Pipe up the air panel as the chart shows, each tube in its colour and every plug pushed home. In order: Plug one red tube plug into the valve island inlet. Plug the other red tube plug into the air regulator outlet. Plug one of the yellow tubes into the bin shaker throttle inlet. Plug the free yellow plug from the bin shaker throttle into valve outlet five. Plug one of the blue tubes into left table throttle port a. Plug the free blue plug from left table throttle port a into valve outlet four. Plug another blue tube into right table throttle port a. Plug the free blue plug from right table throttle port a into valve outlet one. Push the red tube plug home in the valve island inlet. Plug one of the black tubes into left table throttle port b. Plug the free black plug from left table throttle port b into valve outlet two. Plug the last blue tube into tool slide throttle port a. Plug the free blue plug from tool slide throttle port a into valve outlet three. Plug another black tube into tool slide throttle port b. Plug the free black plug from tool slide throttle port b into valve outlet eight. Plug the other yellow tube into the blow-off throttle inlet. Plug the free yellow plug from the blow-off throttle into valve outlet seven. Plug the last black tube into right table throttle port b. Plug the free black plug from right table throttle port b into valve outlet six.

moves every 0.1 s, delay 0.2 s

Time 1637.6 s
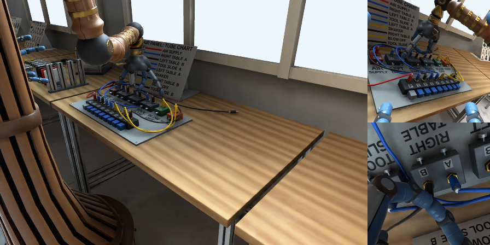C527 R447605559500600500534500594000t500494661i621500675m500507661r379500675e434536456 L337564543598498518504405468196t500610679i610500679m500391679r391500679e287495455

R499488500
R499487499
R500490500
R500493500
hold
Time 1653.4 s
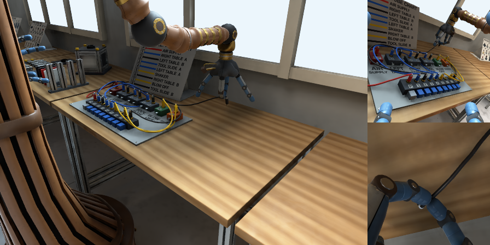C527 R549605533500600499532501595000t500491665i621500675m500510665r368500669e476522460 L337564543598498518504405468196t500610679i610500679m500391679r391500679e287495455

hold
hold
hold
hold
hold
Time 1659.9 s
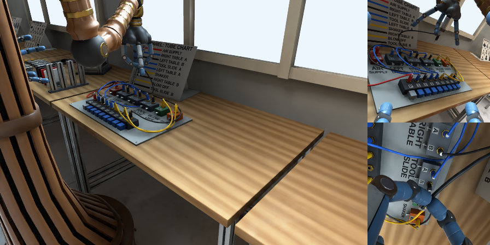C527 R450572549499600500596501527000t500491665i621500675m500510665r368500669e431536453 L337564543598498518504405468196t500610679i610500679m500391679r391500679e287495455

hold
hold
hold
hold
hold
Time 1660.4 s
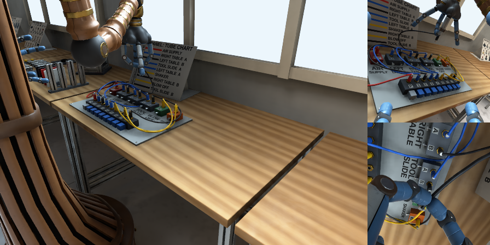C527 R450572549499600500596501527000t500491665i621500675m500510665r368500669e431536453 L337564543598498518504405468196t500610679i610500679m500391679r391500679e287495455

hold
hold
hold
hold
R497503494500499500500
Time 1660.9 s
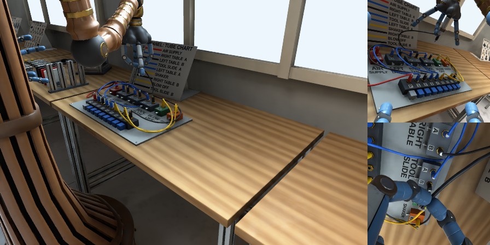C527 R450572549499600500596501527000t500491665i621500675m500510664r368500669e431536453 L337564543598498518504405468196t500610679i610500679m500391679r391500679e287495455

R494507489500497500500
R491510482500496500500
R489512477500495499500
R488512476501494499500
R488511478500493500500
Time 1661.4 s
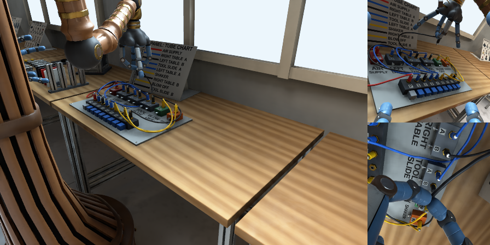C527 R448575545499600500595501530000t500491665i621500675m500510665r368500669e426537449 L337564544598498518504405468196t500610679i610500679m500391679r391500679e287495455

R489511480500494500500
R490511481500494500500e474498483
R491510482499494499500
R491509484499495499500
R491509484500497500500
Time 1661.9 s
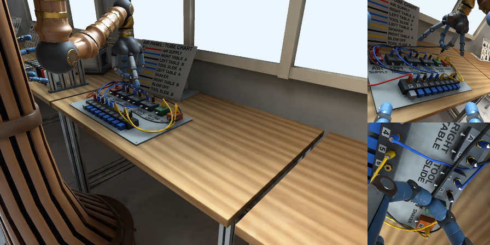C527 R441582533499600501591501542000t500491664i621500675m500510665r368500669e411537438 L337564543598498518504405468196t500610679i610500679m500391679r391500679e287495455

R493508484500499500500
R493507484500499500500
R492507484
R492507484
R492506485499499500500
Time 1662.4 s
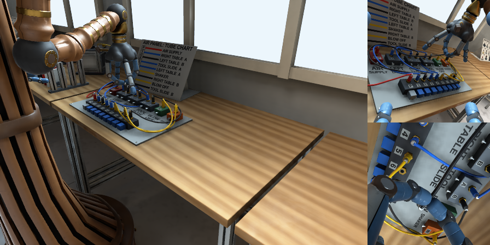C527 R436586525499600500588500547000t500491664i621500675m500510664r368500669e401535429 L337564543598498518504405468196t500610679i610500679m500391679r391500679e287495455

R493506486e492496485
R494506487
R495505489500499500500
R496506491
R498507494
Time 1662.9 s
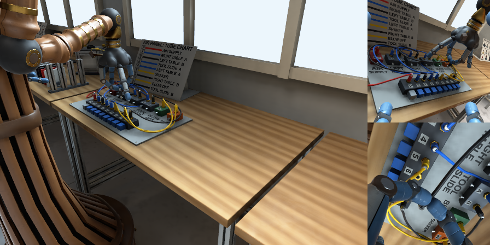C527 R432590517499600500588501548000t500491664i621500675m500510665r368500669e394532422 L336564543598498518504405468196t500610679i610500679m500391679r391500679e287495455

R500507497
R500507499
R500508500500499500500
R501508500
R501508500
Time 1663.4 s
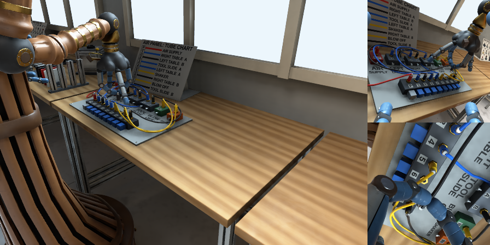C527 R430593514499600500587501549000t500491664i621500675m500510664r368500669e392531419 L336564543598498518504405468196t500610679i610500679m500391679r391500679e287495455

R501509500
R501509500
R501507501
R501504501
R501502500
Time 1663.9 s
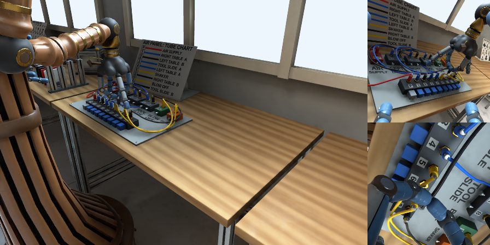C527 R430598514499600500587501549000t500491664i621500675m500510664r368500669e392531419 L337564543598498518504405468196t500610679i610500679m500391679r391500679e287495455

hold
hold
R501500500
hold
hold
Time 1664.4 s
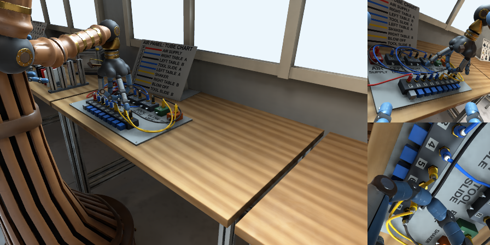C527 R430599514499600500587501549000t500491664i621500675m500510664r368500669e392531419 L337564543598498518504405468196t500610679i610500679m500391679r391500679e287495455

hold
R501500501
hold
hold
hold
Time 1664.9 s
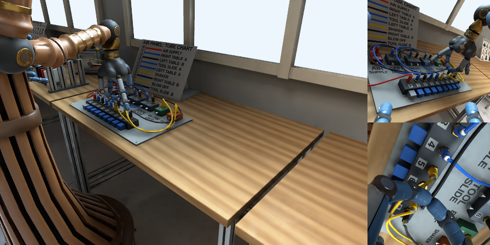C527 R430599514499600500587501549000t500491664i621500675m500510664r368500669e392531419 L337564543598498518504405468196t500610679i610500679m500391679r391500679e287495455

hold
hold
hold
hold
hold
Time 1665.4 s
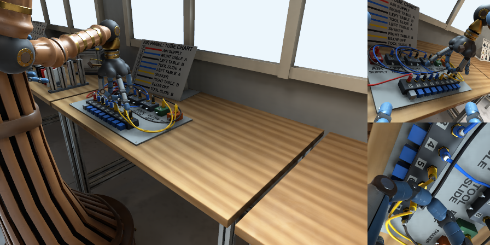C527 R430599514499600500587501549000t500491664i621500675m500510664r368500669e392531419 L337564543598498518504405468196t500610679i610500679m500391679r391500679e287495455

hold
hold
hold
hold
hold
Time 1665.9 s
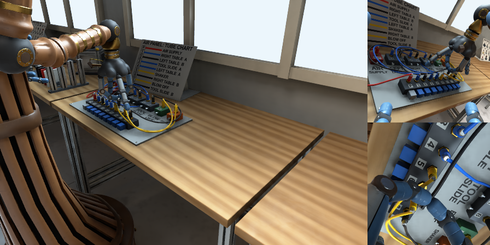C527 R430599514499600500587501549000t500491664i621500675m500510664r368500669e392531419 L337564543598498518504405468196t500610679i610500679m500391679r391500679e287495455

hold
hold
hold
hold
hold
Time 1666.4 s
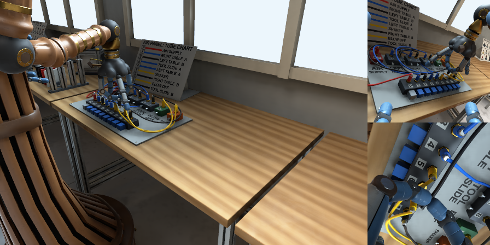C527 R430599514499600500587501549000t500491664i621500675m500510664r368500669e392531419 L337564543598498518504405468196t500610679i610500679m500391679r391500679e287495455

hold
hold
hold
hold
hold
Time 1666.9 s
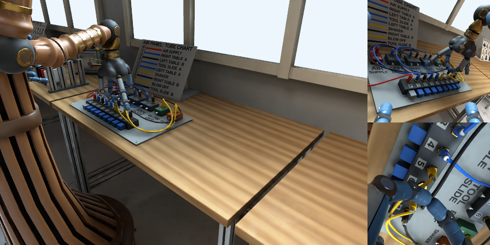C527 R430599514499600500587501549000t500491664i621500675m500510664r368500669e392531419 L337564543598498518504405468196t500610679i610500679m500391679r391500679e287495455

hold
hold
hold
hold
hold
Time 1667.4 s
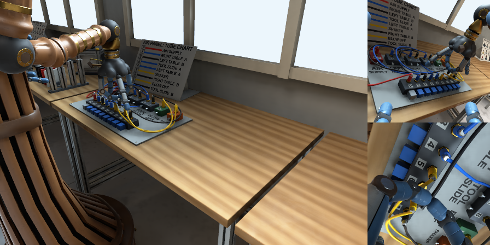C527 R430599514499600500587501549000t500491664i621500675m500510664r368500669e392531419 L337564543598498518504405468196t500610679i610500679m500391679r391500679e287495455

hold
hold
hold
hold
hold
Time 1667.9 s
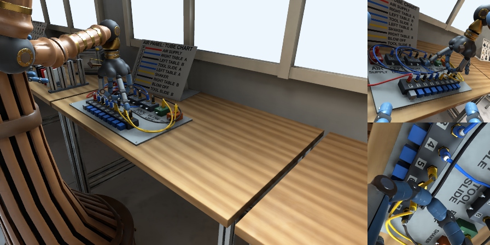C527 R430599514499600500587501549000t500491664i621500675m500510664r368500669e392531419 L337564543598498518504405468196t500610679i610500679m500391679r391500679e287495455

hold
hold
hold
hold
hold
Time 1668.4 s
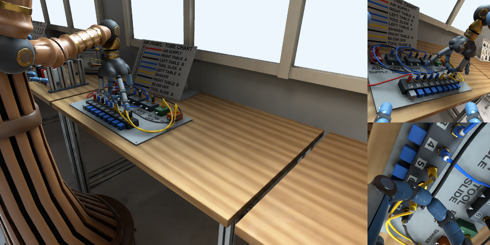C527 R430599514499600500587501549000t500491664i621500675m500510664r368500669e392531419 L337564543598498518504405468196t500610679i610500679m500391679r391500679e287495455

hold
hold
hold
hold
hold
